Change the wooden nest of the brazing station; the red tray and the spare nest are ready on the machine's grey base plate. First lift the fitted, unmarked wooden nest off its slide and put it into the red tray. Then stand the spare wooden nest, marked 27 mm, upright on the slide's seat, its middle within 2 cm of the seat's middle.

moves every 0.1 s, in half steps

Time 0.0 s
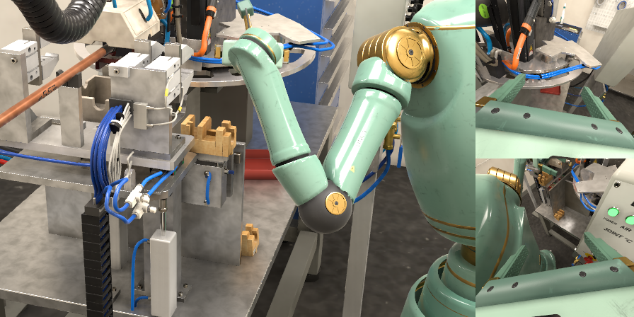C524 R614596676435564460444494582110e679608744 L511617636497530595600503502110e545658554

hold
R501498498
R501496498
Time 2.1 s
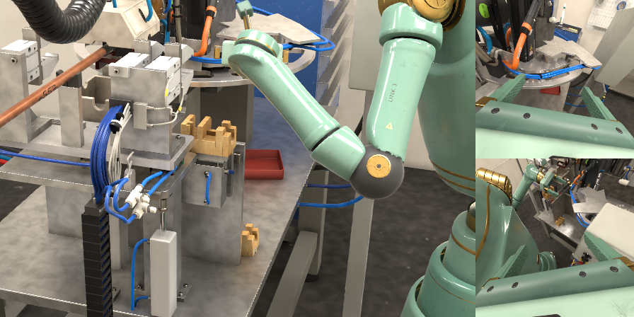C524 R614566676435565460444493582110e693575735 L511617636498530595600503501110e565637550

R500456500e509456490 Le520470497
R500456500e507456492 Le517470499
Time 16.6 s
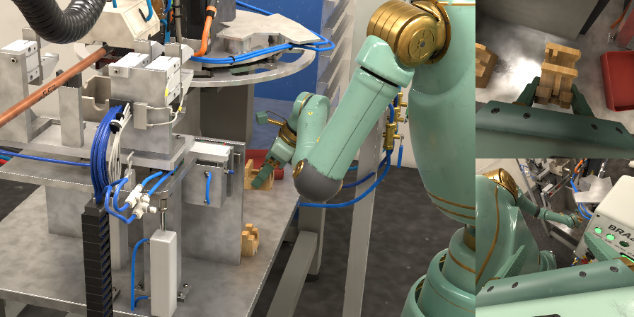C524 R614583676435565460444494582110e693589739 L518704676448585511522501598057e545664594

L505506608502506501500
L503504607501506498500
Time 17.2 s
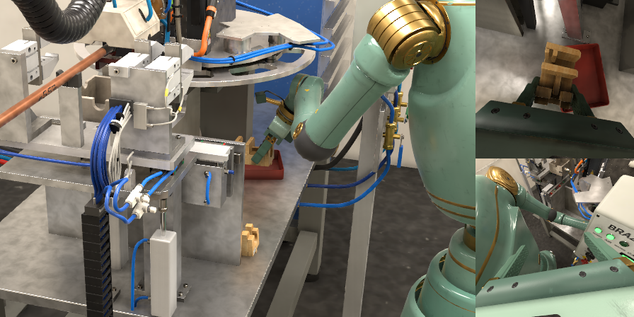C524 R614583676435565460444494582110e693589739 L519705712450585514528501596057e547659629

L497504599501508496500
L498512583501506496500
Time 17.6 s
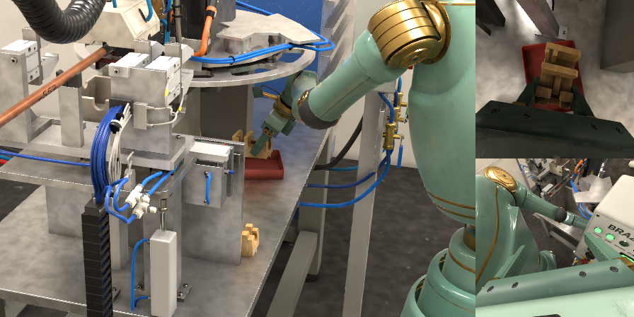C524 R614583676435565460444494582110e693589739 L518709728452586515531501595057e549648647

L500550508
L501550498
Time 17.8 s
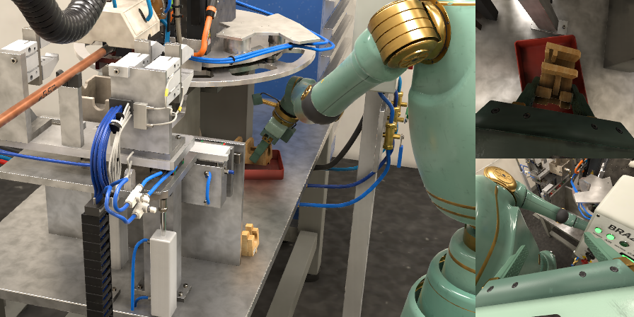C524 R614583676435565460444494582110e693589739 L518714729452586516532501595057e551646650

L501536496
L501520496
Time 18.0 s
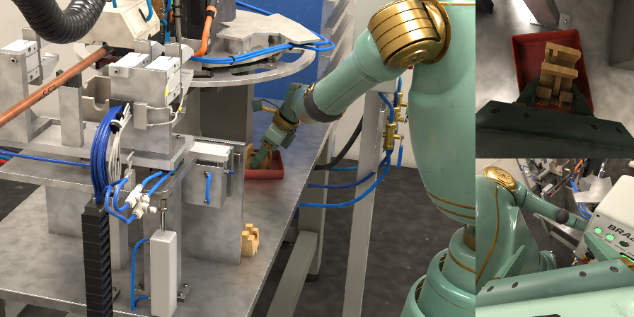C524 R614583676435565460444494582110e693589739 L518718729452586516532500595057e552646652

L499508498
hold
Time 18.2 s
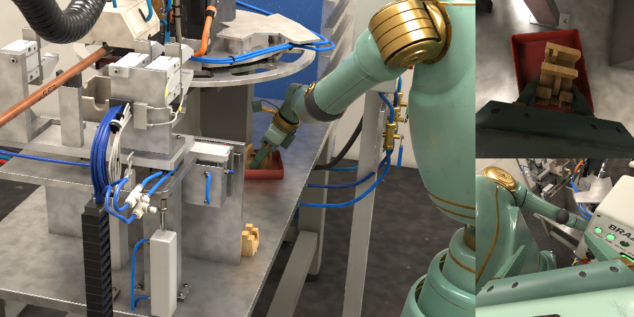C524 R614583676435565460444494582110e693589739 L518718729452586516532500595057e552645652

hold
L500500500
hold
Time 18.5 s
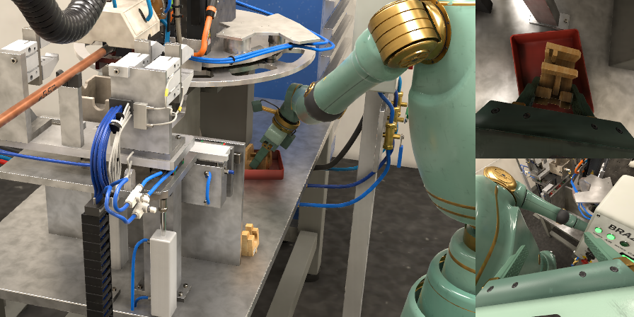C524 R614583676435565460444494582110e693589739 L518718729452586516532500595057e553645652

hold
hold
L500498500
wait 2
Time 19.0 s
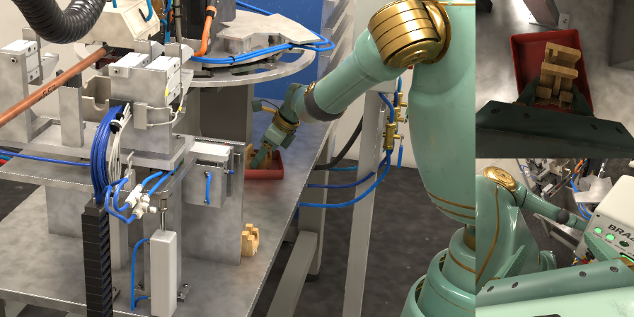C524 R614583676435565460444494582110e693589739 L518718729452586516532500595057e553645652

hold
L501498498500500500525
L501500498
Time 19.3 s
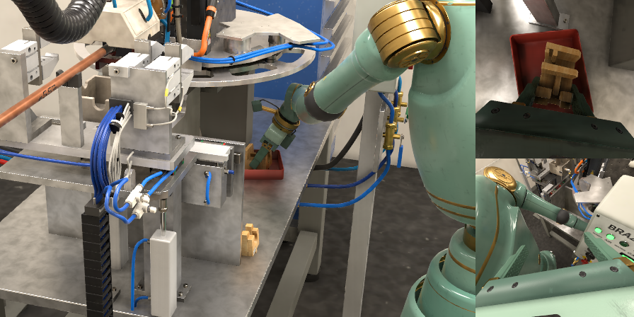C524 R614583676435565460444494582110e693589739 L518718729452586516532500595062e553645652

L499504496
hold
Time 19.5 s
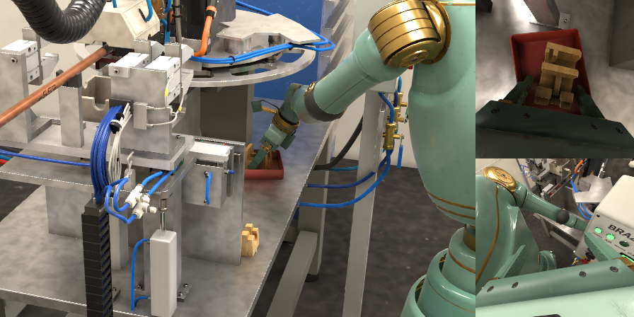C524 R614583676435565460444494582110e693589739 L518718729452586516532500595082e553645652

L501502498
L502496499
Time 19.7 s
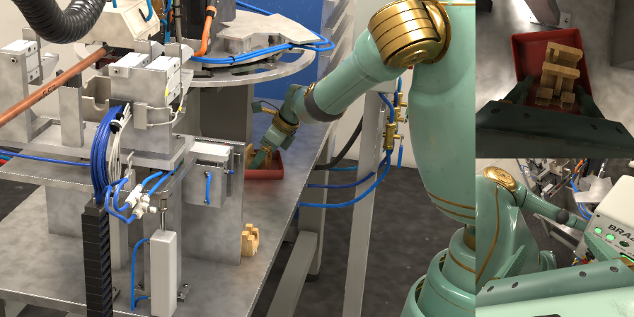C524 R614583676435565460444494582110e693589739 L518718729452586516532500595082e553646652

L507486498
L517468493
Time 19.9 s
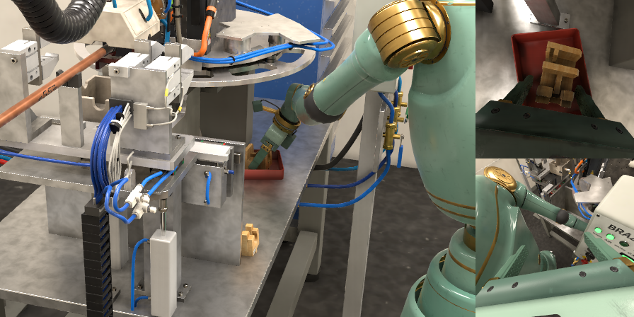C524 R614583676435565460444494582110e693589739 L519717729452586516532500595082e552646651

L528450490
L535442488500504500500
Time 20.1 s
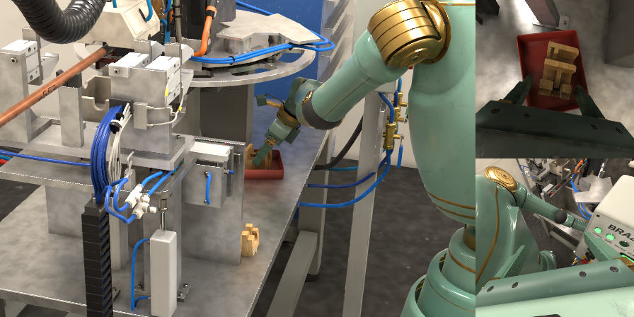C524 R614583676435565460444494582110e693589739 L522712727452586516532500595082e551649647

L537444482498508499500
L533466472499512498500
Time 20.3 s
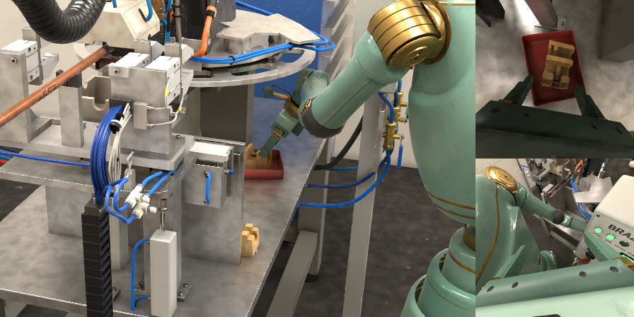C524 R614583676435564460444494582110e693589739 L525707726453586517534500594082e551652643

L520498460499518498500
L508518438498520499500
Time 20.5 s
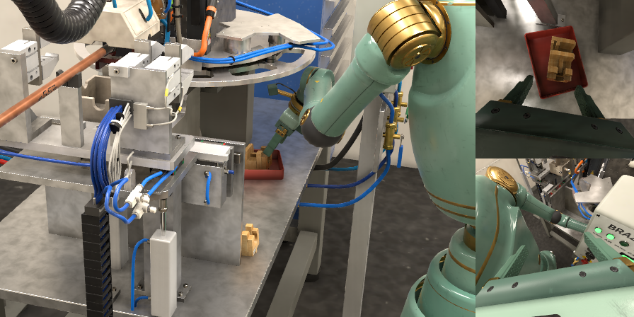C524 R614583676435564460444494582110e693589739 L529705721455587520541500591082e550656637

L501524413500516500500
L497518399500510500500
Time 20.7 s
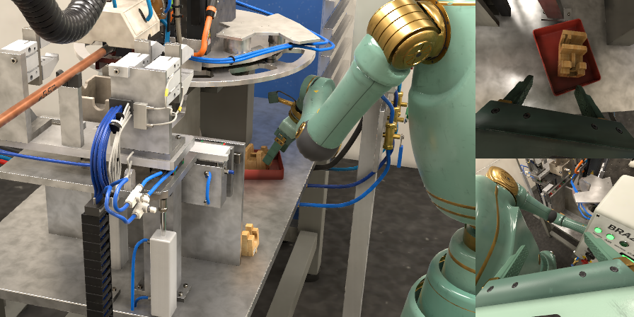C524 R614583676435564460444494582110e693589739 L529707715456587523546500589082e547660626

L496506394500504500486
L495498392499500502500
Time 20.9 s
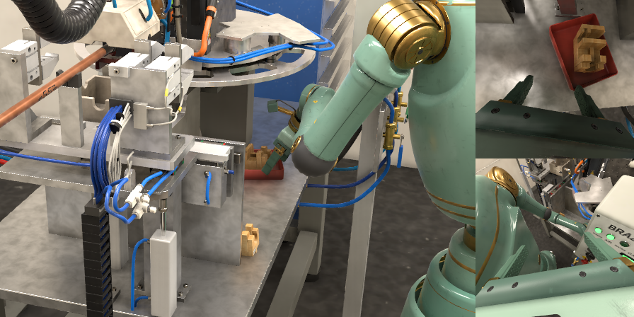C524 R614583676435564460444494582110e693589739 L529708700457587525549499587080e545662615

L495494392
L495492392499498502500
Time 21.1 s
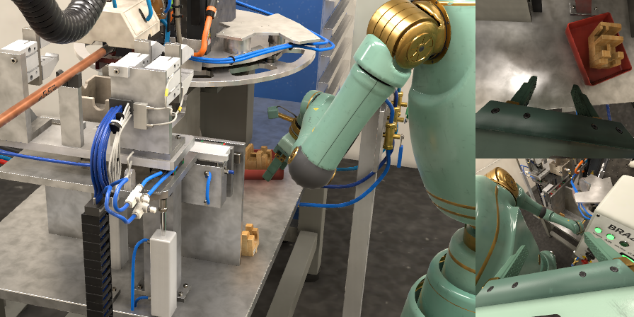C524 R614583676435564460444494582110e693589739 L528707689456586525548500587068e543663603

L494490394501496502500
L495488392501494504500
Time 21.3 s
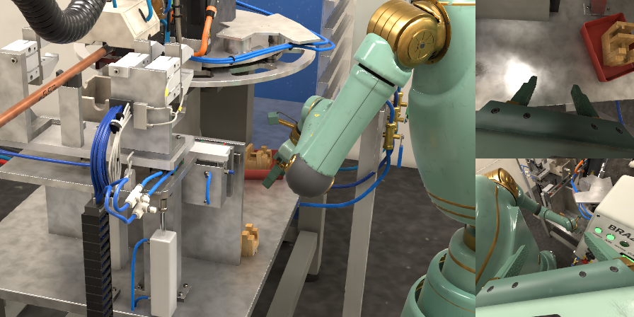C524 R614583676435564460444494582110e693589739 L528706677455586525547499588068e541661591

L495488392499492504500
L494488394499492504500
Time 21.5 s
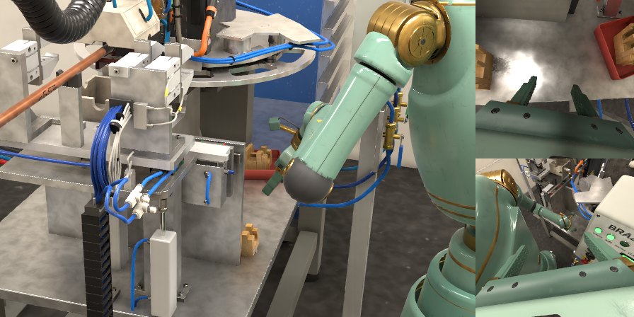C524 R614583676435564460444494582110e693589739 L527705665453585524545500589068e539658580

L492490393501490504500
L490492393502488507500
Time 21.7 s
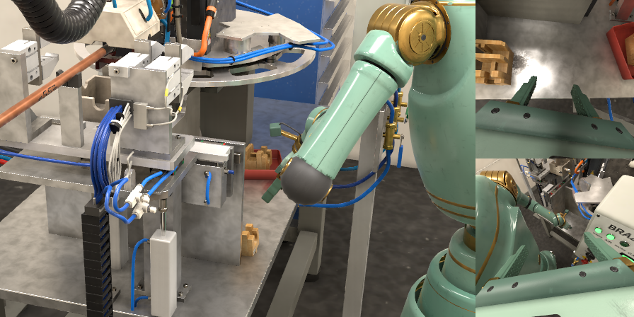C524 R614583676435564460444494582110e693589739 L527704656452585523543500590068e537653570

L491494391502486509500
L487498396503484509500
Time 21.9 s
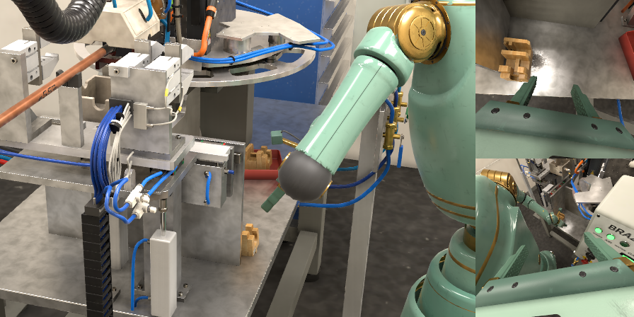C524 R614583676435564460444494582110e693589739 L526703641448583522538500593068e536645560

L483502397503482511500
L485506412502482513500
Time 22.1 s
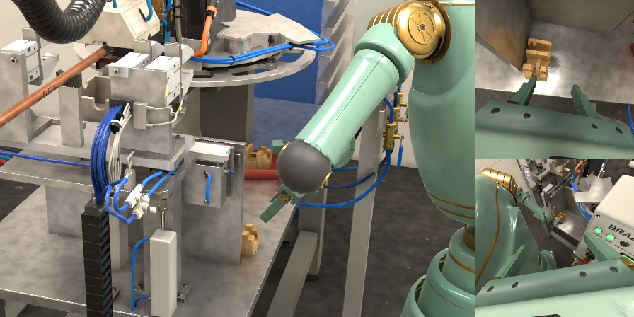C524 R614583676435564460444494582110e693589739 L524703630444580519532499595068e534637553

L487508438501484511500
L492506464500490508500
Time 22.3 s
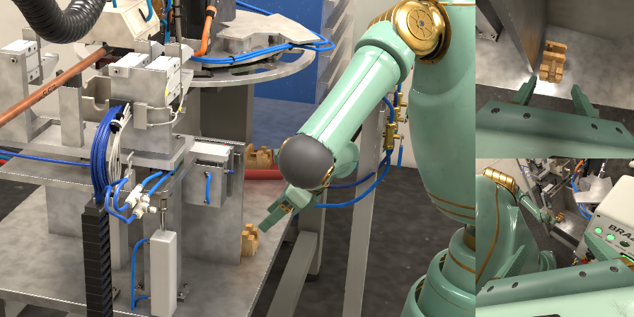C524 R614583676435564460444494582110e693589739 L523704624440578517527499596068e535634549

L496502484
L499500496499498502500
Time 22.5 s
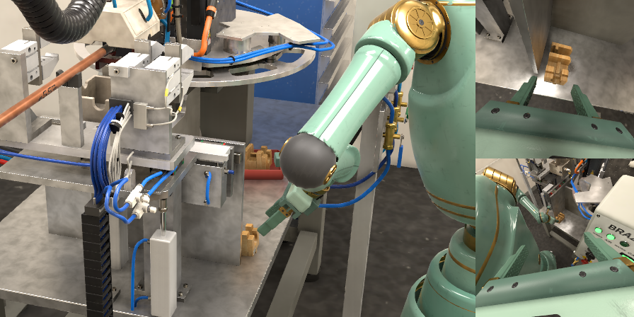C524 R614583676435565460444494582110e693589739 L522704621438577516525500597068e535634549

hold
hold
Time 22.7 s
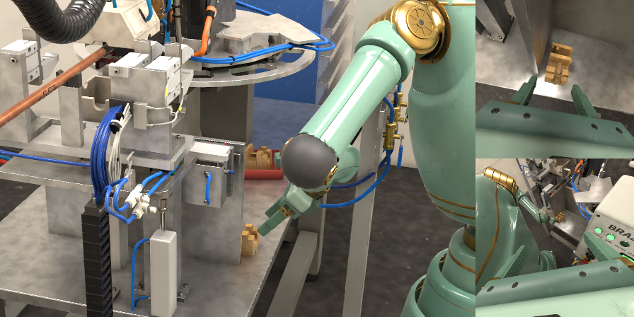C524 R614583676435565460444494582110e693589739 L522704621437576515524500597068e536634549

L494510505
L486526511
